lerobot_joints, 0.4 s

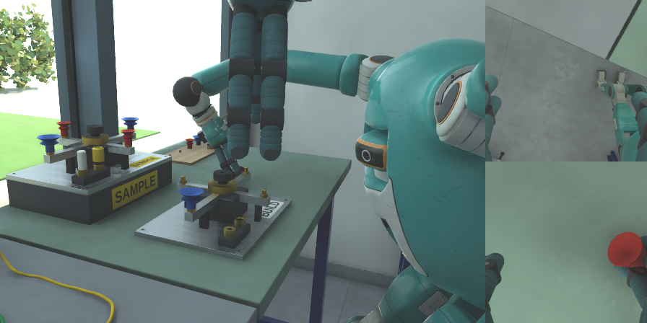R joints 111 58 -88 91 117 -106 -26, 423 -212 859, -56 -20 -80, 5 96 -27, 121, tips 0 -72 146, 12 76 146, -12 57 148. L joints 45 129 -9 95 127 -97 101, 390 465 1089, 0 0 -100, 0 -100 0, 126, tips 0 75 145, 12 -74 147, -12 -74 147. Torso joints 387. Base. Camera 390 827 1150, 3 -96 -26, -100 -4 3
{"right_j1.pos": 111.2, "right_j2.pos": 58.5, "right_j3.pos": -88.2, "right_j4.pos": 90.9, "right_j5.pos": 117.4, "right_j6.pos": -106.1, "right_j7.pos": -25.8, "right_grip.pos": 96, "right_thumb_x.pos": 0.0, "right_thumb_y.pos": -71.9, "right_thumb_z.pos": 145.8, "right_index_x.pos": 11.5, "right_index_y.pos": 76.1, "right_index_z.pos": 145.9, "right_middle_x.pos": -11.5, "right_middle_y.pos": 57.2, "right_middle_z.pos": 148.4, "left_j1.pos": 44.7, "left_j2.pos": 129.2, "left_j3.pos": -8.7, "left_j4.pos": 94.7, "left_j5.pos": 127.5, "left_j6.pos": -97.2, "left_j7.pos": 100.9, "left_grip.pos": 100, "left_thumb_x.pos": 0.0, "left_thumb_y.pos": 75.1, "left_thumb_z.pos": 145.4, "left_index_x.pos": 11.5, "left_index_y.pos": -74.1, "left_index_z.pos": 146.5, "left_middle_x.pos": -11.5, "left_middle_y.pos": -74.1, "left_middle_z.pos": 146.5, "t1.pos": 386.8, "forward.pos": 0.0, "left.pos": 0.0, "turn_left.pos": 0.0}

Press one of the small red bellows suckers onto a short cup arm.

{"right_j1.pos": 110.7, "right_j2.pos": 56.7, "right_j3.pos": -89.4, "right_j4.pos": 90.1, "right_j5.pos": 116.6, "right_j6.pos": -106.0, "right_j7.pos": -24.7, "right_grip.pos": 100, "right_thumb_x.pos": 0.0, "right_thumb_y.pos": -72.5, "right_thumb_z.pos": 145.9, "right_index_x.pos": 11.5, "right_index_y.pos": 55.2, "right_index_z.pos": 151.0, "right_middle_x.pos": -11.5, "right_middle_y.pos": 110.3, "right_middle_z.pos": 120.6, "left_j1.pos": 43.8, "left_j2.pos": 129.2, "left_j3.pos": -7.9, "left_j4.pos": 94.2, "left_j5.pos": 127.5, "left_j6.pos": -97.3, "left_j7.pos": 100.7, "left_grip.pos": 100, "left_thumb_x.pos": 0.0, "left_thumb_y.pos": 75.1, "left_thumb_z.pos": 145.4, "left_index_x.pos": 11.5, "left_index_y.pos": -74.1, "left_index_z.pos": 146.5, "left_middle_x.pos": -11.5, "left_middle_y.pos": -74.1, "left_middle_z.pos": 146.5, "t1.pos": 385.8, "forward.pos": 0.0, "left.pos": 0.1, "turn_left.pos": 0.0}
